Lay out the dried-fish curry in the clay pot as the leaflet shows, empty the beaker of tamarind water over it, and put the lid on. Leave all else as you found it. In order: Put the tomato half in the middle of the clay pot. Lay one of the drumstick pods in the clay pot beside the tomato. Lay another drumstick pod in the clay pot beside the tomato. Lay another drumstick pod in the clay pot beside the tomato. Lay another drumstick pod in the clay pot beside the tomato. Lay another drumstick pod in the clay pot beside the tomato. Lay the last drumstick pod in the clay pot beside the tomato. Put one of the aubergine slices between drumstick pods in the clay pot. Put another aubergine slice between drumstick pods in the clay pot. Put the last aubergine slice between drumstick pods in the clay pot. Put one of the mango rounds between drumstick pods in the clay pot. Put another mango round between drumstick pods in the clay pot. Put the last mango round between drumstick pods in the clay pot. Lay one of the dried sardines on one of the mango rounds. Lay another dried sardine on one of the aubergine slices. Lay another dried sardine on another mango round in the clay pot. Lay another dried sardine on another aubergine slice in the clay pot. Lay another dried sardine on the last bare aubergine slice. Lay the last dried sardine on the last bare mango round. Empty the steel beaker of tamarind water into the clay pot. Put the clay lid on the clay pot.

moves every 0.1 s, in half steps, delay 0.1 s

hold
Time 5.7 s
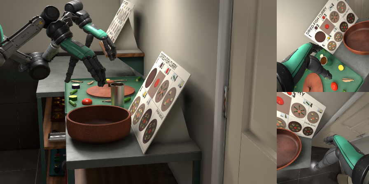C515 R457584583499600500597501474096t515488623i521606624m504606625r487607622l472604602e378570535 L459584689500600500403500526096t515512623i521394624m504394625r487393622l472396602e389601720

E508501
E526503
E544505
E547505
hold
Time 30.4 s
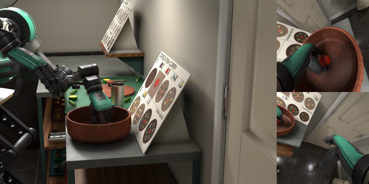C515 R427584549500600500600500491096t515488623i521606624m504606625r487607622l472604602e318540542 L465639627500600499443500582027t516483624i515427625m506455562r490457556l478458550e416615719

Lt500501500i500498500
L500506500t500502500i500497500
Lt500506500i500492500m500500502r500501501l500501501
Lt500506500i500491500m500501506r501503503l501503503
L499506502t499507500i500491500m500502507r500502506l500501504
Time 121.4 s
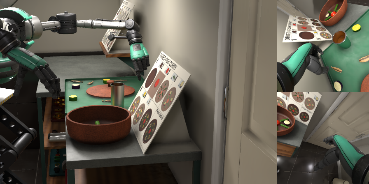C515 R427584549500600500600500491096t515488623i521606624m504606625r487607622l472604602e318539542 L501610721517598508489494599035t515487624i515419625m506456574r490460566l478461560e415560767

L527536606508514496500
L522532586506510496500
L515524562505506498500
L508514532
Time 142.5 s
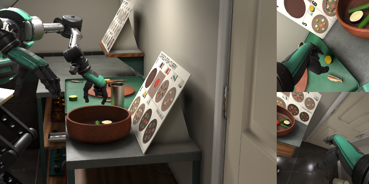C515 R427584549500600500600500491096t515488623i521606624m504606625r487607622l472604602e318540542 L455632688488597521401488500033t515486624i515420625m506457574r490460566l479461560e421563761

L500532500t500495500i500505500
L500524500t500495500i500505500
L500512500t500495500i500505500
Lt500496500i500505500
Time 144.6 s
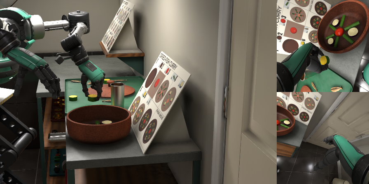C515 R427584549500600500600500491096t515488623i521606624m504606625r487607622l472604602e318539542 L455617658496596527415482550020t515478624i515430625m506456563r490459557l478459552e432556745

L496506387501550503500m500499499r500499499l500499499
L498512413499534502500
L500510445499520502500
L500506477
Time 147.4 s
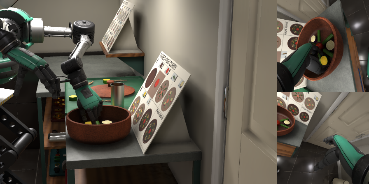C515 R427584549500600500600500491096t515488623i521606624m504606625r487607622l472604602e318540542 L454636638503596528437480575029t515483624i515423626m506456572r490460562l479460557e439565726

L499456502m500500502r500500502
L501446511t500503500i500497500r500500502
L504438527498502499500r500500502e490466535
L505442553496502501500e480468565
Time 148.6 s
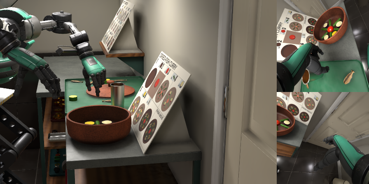C515 R427584549500600501600500491096t515488623i521606624m504606625r487607622l472604602e318539542 L454617683507599512442494582034t515487624i515420626m506456574r490460566l478461560e408559772

L464508623485506501500
L460510617487506502500
L456510612487506502500e348512512
L452512608487506502500
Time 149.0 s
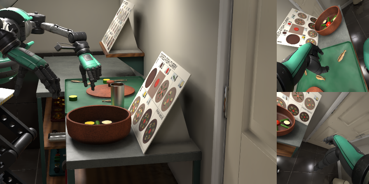C515 R427584549500600500600500491096t515488623i521606624m504606625r487607622l472604602e318540542 L446618707507600502446502584033t515486624i515420626m506456574r490460566l478461560e374562783

L449514605487506502500
L447516605489506502500
L446516598490506503500
L452516585492504504500e427514473
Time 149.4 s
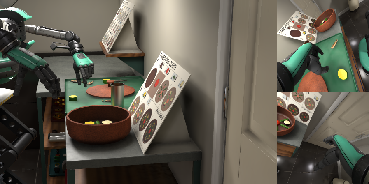C515 R427584549500600500600500491096t515488623i521606624m504606625r487607622l472604602e318540542 L436621728508599493449510586033t515486624i515420626m506456574r490460566l478461560e347564780

L460514569495502502500e447516476
L474508546497502503500
L487504521
hold
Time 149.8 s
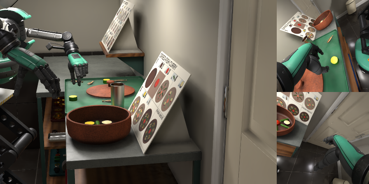C515 R427584549500600500600500491096t515488623i521606624m504606625r487607622l472604602e318540542 L428623740507599489450513586033t515486624i515420626m506456574r490460566l478461560e334566775

hold
L500500500500500500500
hold
hold
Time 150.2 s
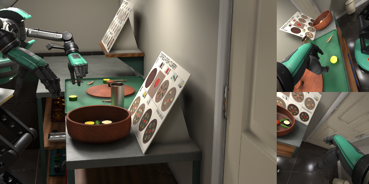C515 R427584549500600500600500491096t515488623i521606624m504606625r487607622l472604602e318540542 L428624740506599489451512586033t515486624i515420626m506456574r490460566l478461560e334566775

hold
L494512492
L487526483
L481540476
L482546479
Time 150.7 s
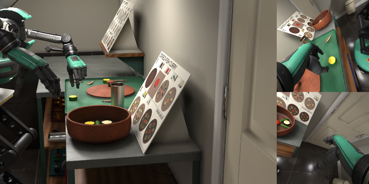C515 R427584549500600500600500491096t515488623i521606624m504606625r487607622l472604602e318540542 L426627738506599489451512586033t515486624i515420626m506456574r490460566l478461560e334566775

L488546485
L494540492t500497500i500503500
L499530497t500495500i500505500
L500522500i500505500
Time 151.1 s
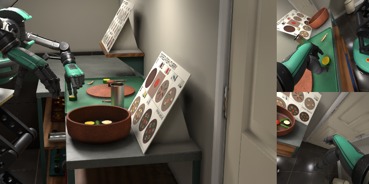C515 R427584549500600500600500491096t515488623i521606624m504606625r487607622l472604602e318540542 L424636736506599489451512586031t515485624i515422626m506456574r490460566l478461560e334565775

L499512502t500496500i500506500
Lt500496500i500506500
L500500500t500496500i500506500
Lt500496500i500506500
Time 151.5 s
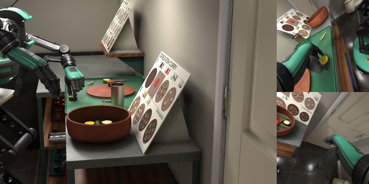C515 R427584549500600500600500491096t515488623i521606624m504606625r487607622l472604602e318540542 L424638736506599489451512586023t515480624i515428626m506456574r490460566l478461560e335566776

Lt500498499i500504499
Lt501493499i501508498m500500498r500499498l501500499
Lt501489498i502511497m500500497r500500497l501500497
L500494500t501488498m500500497r500500497
L500482500t501487498i501511498m500500497r500500497l501500497
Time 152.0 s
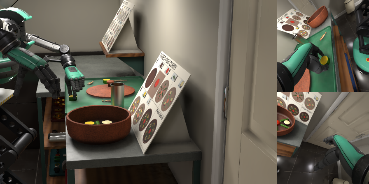C515 R427584549500600500600500491096t515488623i521606624m504606625r487607622l472604602e318540542 L424638736506599489451512586021t515479624i515430625m506456573r490460564l479461558e335566776

L500470494m500500497r500500497l501499497e491502495
L503462484500502500500m500500497r500500497e492502497
L510458465500506500500i501512497m500500497r500500497l500500498
L517458444500508500500m500500497r500499497l500500498
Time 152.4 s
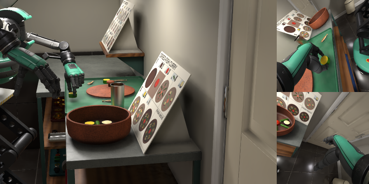C515 R427584549500600500600500491096t515488623i521606624m504606625r487607622l472604602e318539542 L424633734506599489451512586021t515479624i515430626m506456569r490460560l479460555e334566775

L522460423498512499500
L525464407498516499500m500500497l500499498
L530466394498522499500m500500497r499499498
L532468382496526499500
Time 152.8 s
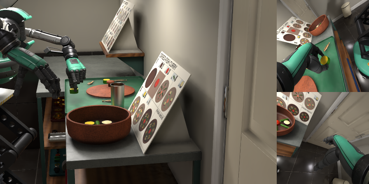C515 R427584549500600500600500491096t515488623i521606624m504606625r487607622l472604602e318540542 L429625720506599488458513590021t515479625i515430625m506456565r490459558l479460552e343564779

L537470373496528499500t500488498m500499498r500499499l500499499
L539474367496528499500
L539478366496530499500r500498499
L539482366494532498500e677480459
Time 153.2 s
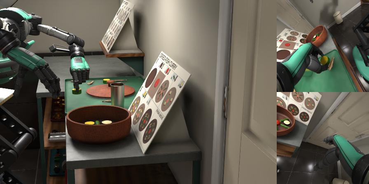C515 R427584550500600500600500491096t515488623i521606624m504606625r487607622l472604602e318540542 L436619694503599486476514596021t515479625i515431625m506455562r490458556l478459551e374563783

L539488366494534498500
L541492368494532498500
L540496364494532500500
L540498364494530498500
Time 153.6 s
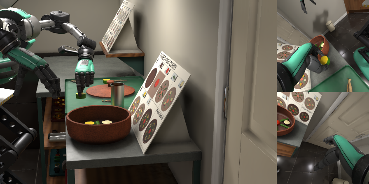C515 R427584549500600500600500491096t515488623i521606624m504606625r487607622l472604602e318540542 L444616667500598483499517598021t515479625i515431625m506455562r490457556l478459551e408559771

L542500364494530498500e610510375
L542502364494528498500e591516370
L541504368494526500500e573524366
L538508376496522501500
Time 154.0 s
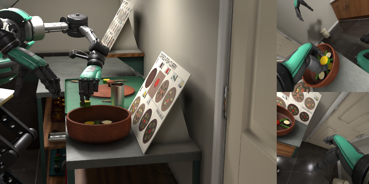C515 R427584549500600500600500491096t515488623i521606624m504606625r487607622l472604602e318540542 L452616639495598480520520596021t515479625i515431625m506455562r490457556l478459551e432561747

L534510395496516499500
L525508420497510497500
L517504451497506497500
L510502478
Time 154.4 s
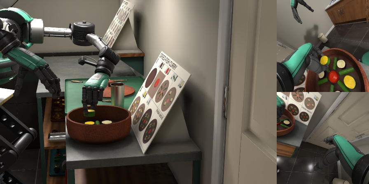C515 R427584549500600500600500491096t515488623i521606624m504606625r487607622l472604602e318540542 L458618616492598479532522592021t515479625i515431625m506455562r490457556l478459551e440566723

hold
L503500503
hold
hold
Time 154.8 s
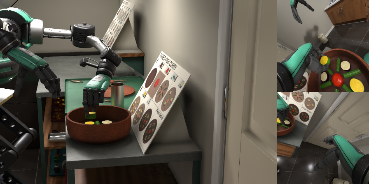C515 R427584549500600500600500491096t515488623i521606624m504606625r487607622l472604602e318540542 L459618614493597479533523592021t515479625i515431625m506455562r490457556l478459551e440567720

hold
hold
hold
L502498501
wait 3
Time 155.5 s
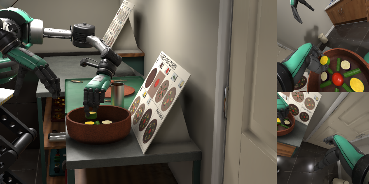C515 R427584549500600500600500491096t515488623i521606624m504606625r487607622l472604602e318540542 L460618614493597479533523592021t515479625i515431625m506455562r490457556l478459551e440567720

L501518496e501504492
L503538492e501514485
L504554489e498528480
L504558489e498532480
L503554492500500500500e497528484
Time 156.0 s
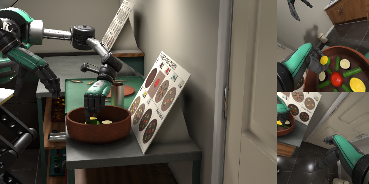C515 R427584549500600500600500491096t515488623i521606624m504606625r487607622l472604602e318540542 L460624613493597479533522592021t515479625i515431625m506455562r490457556l478459551e440570718

L499546497
L500532500
L498524499t500490498i501508498
L500516500t500497500i501503500
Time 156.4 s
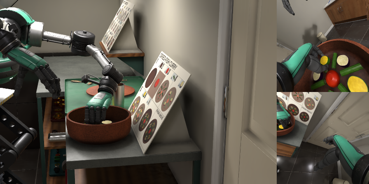C515 R427584549500600500600500491096t515488623i521606624m504606625r487607622l472604602e318539542 L460635612492597479533522592021t515479625i515431625m506455562r490457556l478459551e439576715

L500508500t500501500i500499500
L500502500t500502500i500499500
Lt500502500i500499500
Lt500502500i500498500
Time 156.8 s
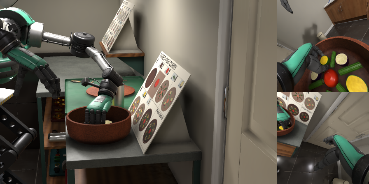C515 R427584549500600500600500491096t515488623i521606624m504606625r487607622l472604602e318539542 L460636612493597479533522592024t515481625i515429625m506455562r490457556l478459551e439577715

Lt500504500i500495500m500501502r500501501l500501501
Lt500503500m500501506r500501502l501503503
Lt500501500r500502506l500502505
Lm500500506r500501504
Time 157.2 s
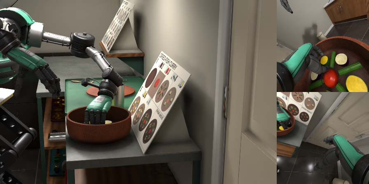C515 R427584549500600500600500491096t515488623i521606624m504606625r487607622l472604602e318539542 L460637612493597479533522592029t515484625i514424626m506456565r490458557l478460552e439577715

L500498500m500500506r500501507l500500502
L500488500m500500505r500501505l500499503
L499476502r500501504
L501460504m500500502
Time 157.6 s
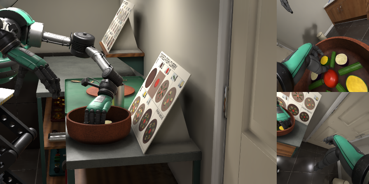C515 R427584549500600500600500491096t515488623i521606624m504606625r487607622l472604602e318539542 L460635611492597479533522592029t515484625i515423625m506456573r490460565l478461557e439576716

L501450509t500502500i500498500l501500501e504470514
L498440525500494500500t500503500i500497500l501501502e504460533
L497438546502488501500l501500501e496454560
L496440573502482501500l500501501e487454587
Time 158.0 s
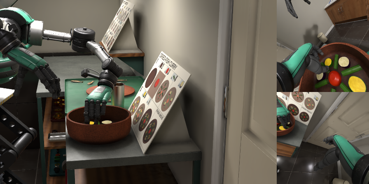C515 R427584549500600500600500491096t515488623i521606624m504606625r487607622l472604602e318539542 L460626614493597479532522592031t514485625i515422625m506456574r490460566l479460559e440571719

L496444594502478501500e475452604
L495452614502472501500e459454621
L492456628502466501500e438456631
L491462637502462501500e423464628
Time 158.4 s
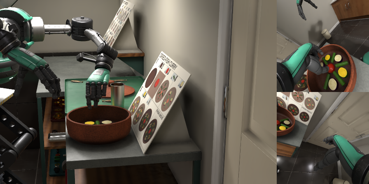C515 R427584549500600501600500491096t515488623i521606624m504606625r487607622l472604602e318539542 L460615631497598479518522596033t514486625i515421625m506456574r490460566l478461560e435561739

L491466638502460501500e406470622
L493474639504458501500e392480613
L493474639504456501500
L492478641503454503500
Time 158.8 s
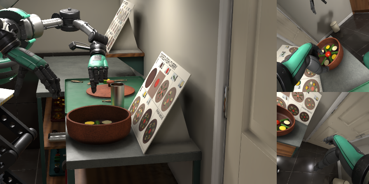C515 R427584549500600500600500491096t515488623i521606624m504606625r487607622l472604602e318540542 L458608659503598479490521597033t514487625i515421625m506456574r490460566l478461560e416555765

L492482641503454503500
L494488642506452502500
L496490642506450502500
L496494642503450503500
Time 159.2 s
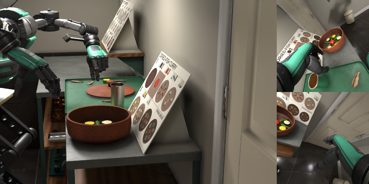C515 R427584550500600501600500491096t515488623i521606624m504606625r487607622l472604602e318539542 L456604688509598482459520589033t514487625i515421625m506456574r490460566l478461560e389559781

L494498642503450503500e368538508
L494502642505450504500e380540497
L496506642505450504500
L495510644503450503500
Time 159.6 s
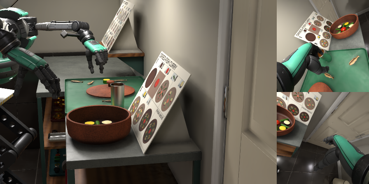C515 R427584549500600501600500491096t515488623i521606624m504606625r487607622l472604602e318540542 L455603716513598487431518570033t514487625i515421625m506456574r490460566l478461560e362567783

L495514644503450503500e420516479
L495516644503450503500e431518479
L496520642503450503500e450512481
L496526642503452503500e459504484
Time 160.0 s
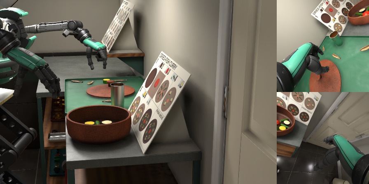C515 R427584549500600500600500491096t515488623i521606624m504606625r487607622l472604602e318540542 L453605745515599492411516542033t514487625i515421625m506456574r490460566l478461560e345571779

L496528642503454503500e472498490
L494532642503456503500e481498494
L495534640501458503500e492500497
L495538640501460503500e501498503
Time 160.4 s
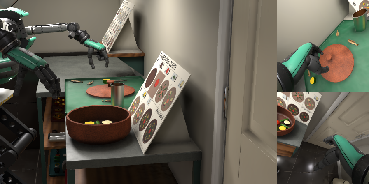C515 R427584549500600500600500491096t515488623i521606624m504606625r487607622l472604602e318540542 L452611774514599498402514511033t514487625i515421625m506456574r490460566l478461560e338571777

L495540638501462503500e511498506
L496536630503468503500e518498510
Re501504498 L497534620504472501500e522502510
L499526595502480501500e521504507
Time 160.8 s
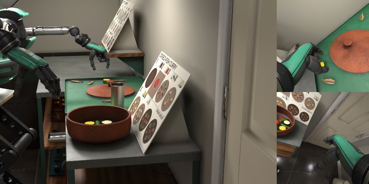C515 R427584550500600500600500491096t515488623i521606624m504606625r487607622l472604602e318540542 L450619804512599501402512483033t514487625i515421625m506456574r490460566l478461560e341572778

L498518569502486501500
L498510537502492501500
L499506515
L501500503
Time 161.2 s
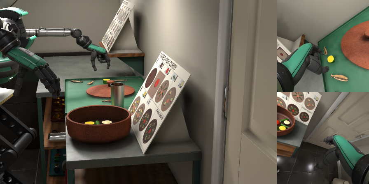C515 R427584550500600500600500491096t515488623i521606624m504606625r487607622l472604602e318540542 L450623816512599502404512475033t514487625i515421625m506456574r490460566l478461560e343572779

hold
hold
hold
L511514498
L522530497
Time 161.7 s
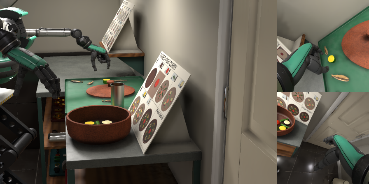C515 R427584549500600500600500491096t515488623i521606624m504606625r487607622l472604602e318540542 L450623816512599503404512475033t514487625i515421625m506456574r490460566l478461560e344572779

L529544495
L527550496
L516548495
L507542498t501496500i501503500
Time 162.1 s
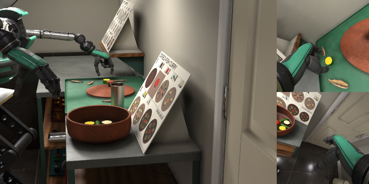C515 R427584549500600500600500491096t515488623i521606624m504606625r487607622l472604602e318540542 L455631816512599503404512475033t514487625i515421625m506456574r490460566l478461560e349571780

L503532499t501494500i501505500
L500522500i500505500
L500512500t500495500i500505500e499510497
Lt500495500i500505500e500506500
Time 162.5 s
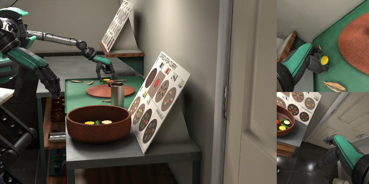C515 R427584549500600500600500491096t515488623i521606624m504606625r487607622l472604602e318540542 L456638815512599503404512475026t515482625i515425626m506456574r490460566l478461560e351571781

Re499500502 Li500505500
Lt500495500i500505500
Lt500497499i500504499
Lt500492498i501507498m500500498r500500499l501499498
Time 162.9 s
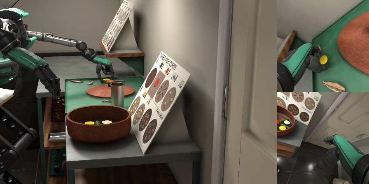C515 R427584549500600500600500491096t515488623i521606624m504606625r487607622l472604602e318540542 L456638815512599503404512475021t515478625i515429626m506456574r490460566l478461560e351571781

Lt501488497i502511497m500500497r500500497
L500492500i501511498m500500497l501500497
L500482500i501511498m500500497r500500497l501500497e496504499
L501470498m500500497r500500497e489504496
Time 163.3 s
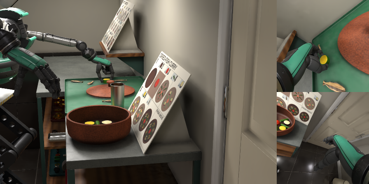C515 R427584549500600500600500491096t515488623i521606624m504606625r487607622l472604602e318540542 L456638815512599503404512475019t515477624i516430625m506456572r490460563l479461558e351571781

L500456494m500500497r500500497l500500498e487504495
L502444482m500500497r500500497l500500498
L503436467
L506436445m500500497r500499497l500499498
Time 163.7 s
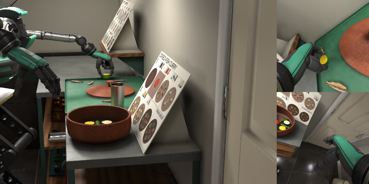C515 R427583549500600500600500491096t515488623i521606624m504606625r487607622l472604602e318539542 L456630814512599503404512475019t515477624i515429625m507456568r491460560l479461554e349571780

L509436425501502498500
L510440402m500500497l500499498e482498496
L510446383e491502497
L512454373500502500500m500499498r499499499l500499499e500502500
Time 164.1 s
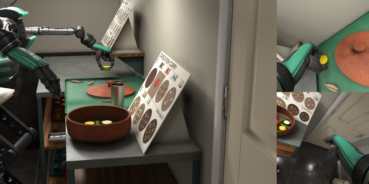C515 R427584550500600500600500491096t515488623i521606624m504606625r487607622l472604602e318539542 L458617800513599503404514475019t515477624i515429625m507456565r491459557l479460552e345570779

L514458367501502498500e509494503
L514464365501502498500e523494508
L513470363r500498499e540494512
L514474361499502497500e554488514
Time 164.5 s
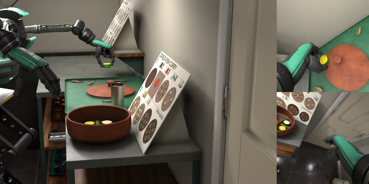C515 R427584549500600500600500491096t515488623i521606624m504606625r487607622l472604602e318540542 L461608773514599504404515476020t515477624i515429625m507455563r490459556l478459551e347569780

L514478361e569484515
L514482361501502498500e585478516
L513486363501502498500e607472509
L513490363501504498500e622466501
